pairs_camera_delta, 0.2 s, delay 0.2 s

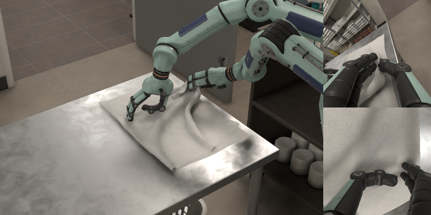R -42 32 2043, -21 83 52, -96 -8 -27, 27, tips 0 28 132, 15 77 178, -15 79 178. L 126 -89 2124, -72 20 66, 69 16 71, 0, tips 0 5 177, 15 -6 179, -15 -5 179. Camera 1191, 0 -82 -57

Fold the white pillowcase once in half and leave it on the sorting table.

R: position x=+0 y=+4 z=+2 rotation rx=+0.1 ry=+0.4 rz=-0.7 grip=+1 thumb thumb_x=+0 thumb_y=+0 thumb_z=-1 index index_x=+0 index_y=+2 index_z=+0 middle middle_x=+0 middle_y=-1 middle_z=+0 | L: position x=+8 y=+1 z=+19 rotation rx=+2.5 ry=+2.0 rz=-1.5 thumb thumb_x=+0 thumb_y=-24 thumb_z=-14 index index_x=+0 index_y=+20 index_z=-10 middle middle_x=+0 middle_y=+20 middle_z=-10
